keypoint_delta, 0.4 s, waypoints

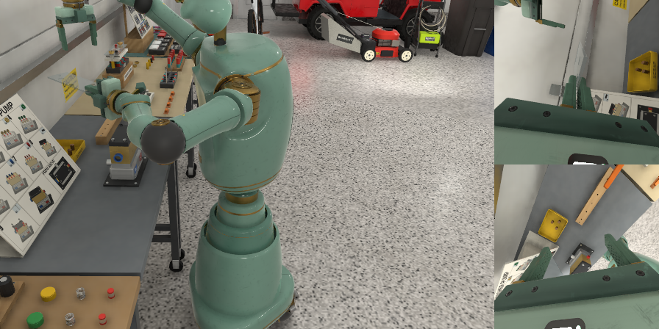R -549 355 1427, 0 100 0, 67 0 74, 95. L -443 427 1179, -79 0 61, 0 100 0, 5. Base. Camera 1567, 2 49 87, 100 -4 0

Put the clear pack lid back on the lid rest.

R493504464495500506505499495 L464499564511495514511504514 B500500500
